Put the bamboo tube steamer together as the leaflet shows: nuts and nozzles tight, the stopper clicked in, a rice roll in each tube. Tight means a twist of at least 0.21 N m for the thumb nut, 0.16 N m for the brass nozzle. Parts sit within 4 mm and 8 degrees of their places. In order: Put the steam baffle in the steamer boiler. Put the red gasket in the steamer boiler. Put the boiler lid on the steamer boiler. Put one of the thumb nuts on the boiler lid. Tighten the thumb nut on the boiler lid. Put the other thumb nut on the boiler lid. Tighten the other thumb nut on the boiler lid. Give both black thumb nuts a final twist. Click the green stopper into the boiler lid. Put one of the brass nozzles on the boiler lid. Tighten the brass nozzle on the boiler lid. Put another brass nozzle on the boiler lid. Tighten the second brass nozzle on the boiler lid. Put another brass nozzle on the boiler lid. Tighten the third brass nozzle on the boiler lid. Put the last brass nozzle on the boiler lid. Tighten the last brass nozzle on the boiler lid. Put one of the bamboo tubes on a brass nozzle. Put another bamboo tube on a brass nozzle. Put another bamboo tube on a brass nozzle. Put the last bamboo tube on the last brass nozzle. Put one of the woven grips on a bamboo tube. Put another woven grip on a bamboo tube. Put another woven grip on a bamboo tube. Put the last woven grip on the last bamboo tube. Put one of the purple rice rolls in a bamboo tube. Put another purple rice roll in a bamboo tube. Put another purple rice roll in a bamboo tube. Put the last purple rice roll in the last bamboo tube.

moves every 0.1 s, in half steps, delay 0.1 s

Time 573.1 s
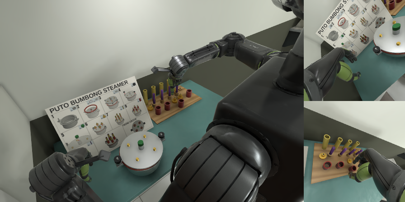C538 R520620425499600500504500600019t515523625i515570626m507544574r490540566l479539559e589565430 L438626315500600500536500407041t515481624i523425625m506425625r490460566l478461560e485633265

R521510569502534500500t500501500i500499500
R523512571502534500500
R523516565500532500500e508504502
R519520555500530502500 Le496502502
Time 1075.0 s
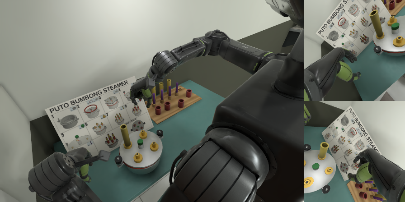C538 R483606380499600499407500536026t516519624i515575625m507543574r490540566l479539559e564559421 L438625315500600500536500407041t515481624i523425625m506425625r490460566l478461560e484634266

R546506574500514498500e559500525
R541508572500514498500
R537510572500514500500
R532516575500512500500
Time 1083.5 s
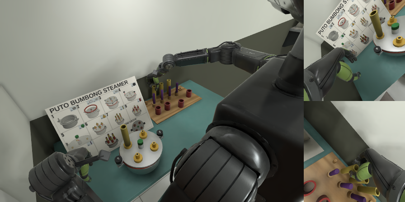C538 R494636454500600499421500561013t515528624i515566625m506545565r490542558l478541552e588575429 L438625315500600500536500407041t515481624i523425625m506425625r490460566l478461560e485633266

Rt500498500i500501500m500499505r500499505l500500503
Rt500495500i500505500m500499507r500500504l500499503
Rt500495500m500500502r499500503l500500503
Rm500500502r500500502
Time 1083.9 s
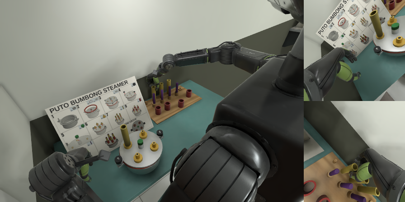C538 R494636454500600499421500561016t515525624i515569625m506543570r490542562l478540555e588575429 L438625315500600500536500407041t515481624i523425625m506425625r490460566l478461560e485633266

Rm500500503r500500502l501500502
hold
Rr500498502l501499503
Rr500499501l500500501
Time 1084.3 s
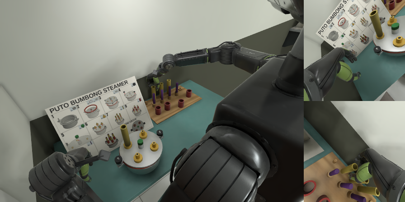C538 R494636454500600499421500561021t515522624i515572625m506543573r490542564l479540558e588575429 L438625315500600500536500407041t515481624i523425625m506425625r490460566l478461560e485633266

Rr500499501l500499501
Rr500500501
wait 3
R502498500
R504498502
hold
hold
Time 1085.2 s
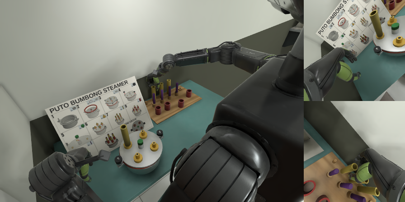C538 R494636455500600499421500561021t515521624i515572625m506543574r490540566l478539559e588575429 L438625315500600500536500407041t515481624i523425625m506425625r490460566l478461560e485633266

R504498500
hold
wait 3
Rt500511500i500489500
Rt501504500i500497500r500500499
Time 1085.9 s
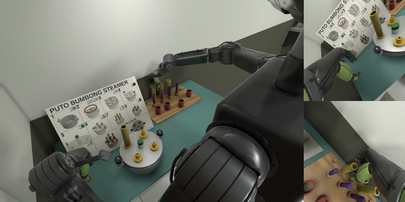C538 R494636455500600499421500561021t515521624i515572625m506543574r490540566l478539559e589575429 L438625315500600500536500407041t515481624i523425625m506425625r490460566l478461560e485633266

Rt500503500i499497500r500499500
Rt500501500i500499500
Rt500504499i500494499r499500500
Rt500508498i501490498m500500498r500501498l501501498
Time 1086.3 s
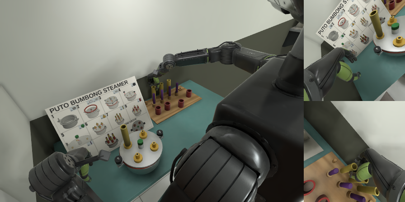C538 R494636455500600499421500561014t515527624i515567625m506543574r490540566l478539559e589575429 L438625315500600500536500407041t515481624i523425625m506425625r490460566l478461560e485633266

Rt500504500i500495500m500500501r500501500l501500500
Rt500501500i500499500m500500501
Rt501502500i501498499m500500499r500500499l500500499
Rt500501499i500498499l500500499
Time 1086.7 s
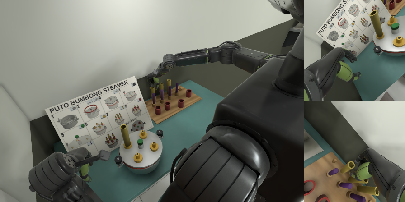C538 R494636455500600499421500561006t515531624i516561625m506543574r490541566l479539559e589575429 L438625315500600500536500407041t515481624i523425625m506425625r490460566l478461560e485633266

Ri500499500m500500499r500500499
Rt500497500i500503500
Rt500495500i500505500
Rt500492501i499510500r500500501l500500501
Rt500493501i499509501m500500501
Rt500495501r500500501l500500501
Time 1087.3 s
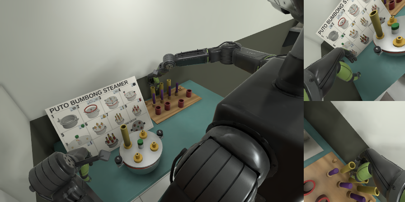C538 R494636455500600499421500561012t515528623i516566625m506543573r490540565l479539558e589575429 L438625315500600500536500407041t515481624i523425625m506425625r490460566l478461560e485633266

Rt500497500r500500501l500500501
Rt500498500
Rm500500501
hold
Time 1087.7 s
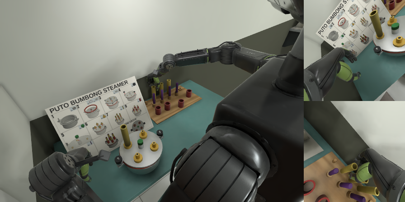C538 R494636455500600499421500561020t515522624i515572625m507543574r490540566l479539559e589575429 L438625315500600500536500407041t515481624i523425625m506425625r490460566l478461560e485633266

hold
hold
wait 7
R502492498
R502486498t500499500i500501500
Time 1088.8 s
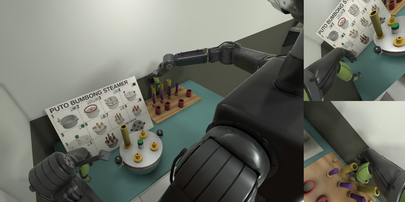C538 R494636455500600499421500561021t514522624i515572625m507543574r490540566l479539559e589575429 L438625315500600500536500407041t515481624i523425625m506425625r490460566l478461560e485633266

R502482500
R502480500
R502476498
R504474498500502500500t501499500
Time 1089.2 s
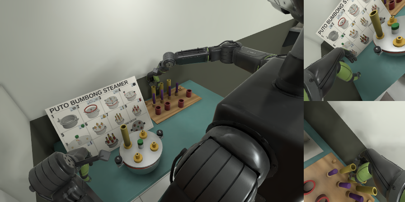C538 R494633455500600499421500561022t514521624i515573625m507543574r490540566l479539559e589573429 L438625315500600500536500407041t515481624i523425625m506425625r490460566l478461560e485633266

R504480498500514502500e496486502
R502488496500524500500 Le498500502
R502494494500530500500
R502492496500534500500t500499500i500501500
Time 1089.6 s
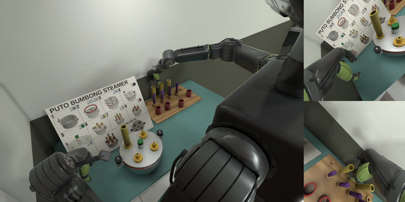C538 R494630454499600499427500568023t515520624i515573625m507543574r490540566l479539559e589571429 L438626315500600500536500407041t515481624i523425625m506425625r490460566l478461560e484634266

R506498496500536500500
R504494494500534500500
R504496494500534500500
R504496494500534500500
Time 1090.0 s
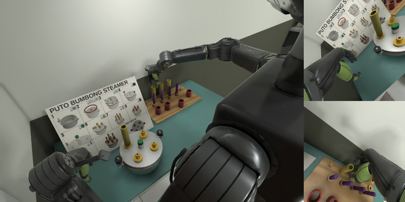C538 R495629453499600499447500585024t515520624i515574626m507543574r490540566l479539559e585570429 L438626315500600500536500407041t515481624i523425625m506425625r490460566l478461560e484634266

R506496494500534500500
R506496494500534500500
R506496494500534498500
R506496496500534498500t500499500i500501500
